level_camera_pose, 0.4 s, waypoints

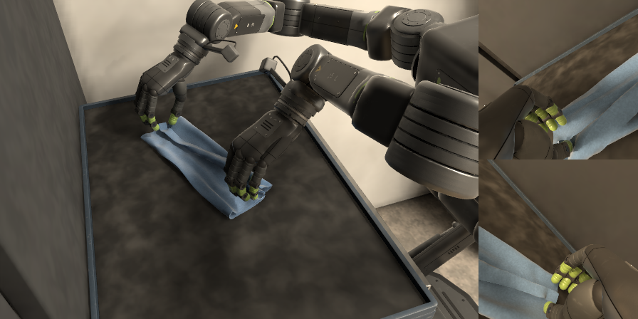R -180 537 725, -17 98 -12, -78 -21 -59, 26, tips 15 26 124, 21 68 125, 4 67 125, -13 66 122, -28 68 109. L -11 537 538, -17 98 -13, 78 21 59, 22, tips 16 -28 124, 22 -65 126, 4 -66 125, -12 -68 122, -28 -66 109. Camera 567, -3 67 74, 100 4 0
R455634431483598488422479441026t500500500i500500500m500500500r500500500l500500500 L497634385483598487578521559022t500500500i500500500m500500500r500500500l500500500

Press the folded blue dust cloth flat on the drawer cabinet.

R451634428477596482424471442026m500502500r500502499l500501500 L492634380477596482576529558026t499502500i500498500m500497500r500500499l501496499
